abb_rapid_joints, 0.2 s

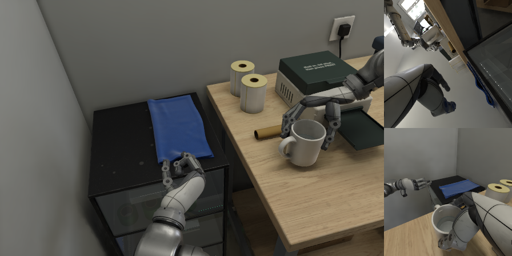R joints -49 50 35 134 95 -55 6, 280 -457 84, 0 57 -82, 100 0 -1, 75, tips 12 10 134, 25 105 137, 7 98 135, -12 98 132. L joints 26 8 -65 93 27 2 -84, 533 -252 72, 81 -59 2, 58 79 -17, 16, tips 15 -28 135, 17 -74 135, 7 -47 80, -11 -43 71. Torso joints 821. Camera 233 97 562, 44 -62 -65, -85 -53 -7
T_ROB_R: MoveAbsJ [-49.2,49.8,35.3,133.9,95.0,-55.1,6.1], vmax, fine, tool0;
T_ROB_R: g_MoveTo 75.2;
T_ROB_R: Set_thumb [11.9,9.9,134.0];
T_ROB_R: Set_index [25.3,104.8,137.0];
T_ROB_R: Set_middle [6.8,97.8,135.1];
T_ROB_R: Set_ring [-11.7,97.7,131.6];
T_ROB_L: MoveAbsJ [26.2,8.3,-65.1,92.8,27.4,2.5,-83.6], vmax, fine, tool0;
T_ROB_L: g_MoveTo 16.3;
T_ROB_L: Set_thumb [14.8,-28.0,134.5];
T_ROB_L: Set_index [16.7,-74.0,135.1];
T_ROB_L: Set_middle [6.8,-47.0,80.1];
T_ROB_L: Set_ring [-11.0,-43.3,71.2];
Set_torso [821.1];

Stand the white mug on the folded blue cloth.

T_ROB_R: MoveAbsJ [-48.3,52.9,38.6,135.4,96.5,-55.9,10.7], vmax, fine, tool0;
T_ROB_R: g_MoveTo 59.6;
T_ROB_R: Set_thumb [12.9,43.9,128.0];
T_ROB_R: Set_index [24.1,93.4,138.8];
T_ROB_R: Set_middle [6.6,84.4,134.0];
T_ROB_R: Set_ring [-11.7,94.5,131.6];
T_ROB_L: MoveAbsJ [26.2,8.3,-65.1,92.7,27.4,2.6,-83.6], vmax, fine, tool0;
T_ROB_L: g_MoveTo 16.2;
T_ROB_L: Set_thumb [14.6,-28.0,134.5];
T_ROB_L: Set_index [16.6,-73.6,135.1];
T_ROB_L: Set_middle [6.8,-47.4,80.3];
T_ROB_L: Set_ring [-11.0,-43.3,71.3];
